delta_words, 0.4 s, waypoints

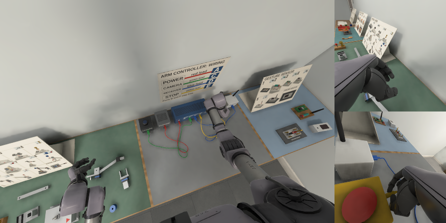R 418 820 371, -6 98 20, 86 15 -48, 0, tips 7 39 108, 21 52 112, 5 45 63, -12 43 56, -28 40 51. L -414 652 13, 11 78 62, 99 -14 -1, 24, tips 15 -27 124, 22 -66 125, 5 -67 125, -11 -40 66, -27 -38 60. Base. Head -18 65. Camera 1656, 0 91 42, 100 0 0

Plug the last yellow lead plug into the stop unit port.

R left 1 up 1 away 2 ccw 1t511525483i498475478m500500502r500500500l500500500 L away 1 open 1t499500499i500500500r500500500l500500500 B500500500
